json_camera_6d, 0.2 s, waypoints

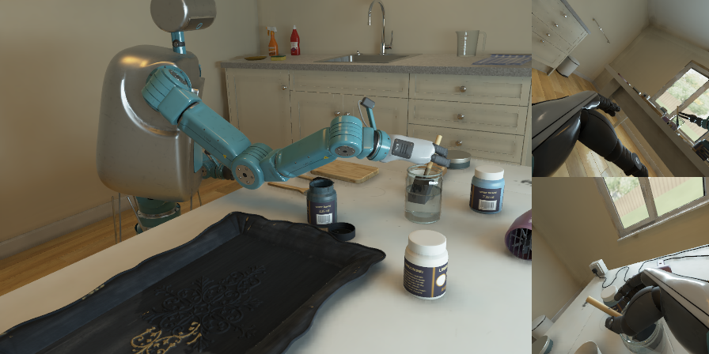R 365 -49 1004, 63 12 77, 74 23 -64, 32, tips 15 23 125, 21 70 126, 4 70 125. L -61 -8 1601, 32 29 -90, -94 19 -28, 96, tips 15 12 123, 21 -106 124, 4 -106 125. Camera 1220, -7 -94 -34
{"right": {"position": [0.365, -0.049, 1.004], "rotation": [0.254, -0.966, -0.056, 0.737, 0.230, -0.636], "gripper": 0.032, "thumb": [0.015, 0.023, 0.125], "index": [0.021, 0.070, 0.126], "middle": [0.004, 0.070, 0.125]}, "left": {"position": [-0.061, -0.008, 1.601], "rotation": [-0.087, -0.938, -0.336, -0.942, 0.187, -0.279], "gripper": 0.096, "thumb": [0.015, 0.012, 0.123], "index": [0.021, -0.106, 0.124], "middle": [0.004, -0.106, 0.125]}}

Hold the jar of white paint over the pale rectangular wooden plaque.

{"right": {"position": [0.366, -0.050, 1.005], "rotation": [0.249, -0.967, -0.062, 0.737, 0.230, -0.635], "gripper": 0.032, "thumb": [0.015, 0.023, 0.125], "index": [0.021, 0.071, 0.126], "middle": [0.004, 0.070, 0.125]}, "left": {"position": [-0.061, -0.008, 1.601], "rotation": [-0.087, -0.938, -0.335, -0.942, 0.187, -0.279], "gripper": 0.096, "thumb": [0.015, 0.012, 0.123], "index": [0.021, -0.106, 0.124], "middle": [0.004, -0.106, 0.125]}}
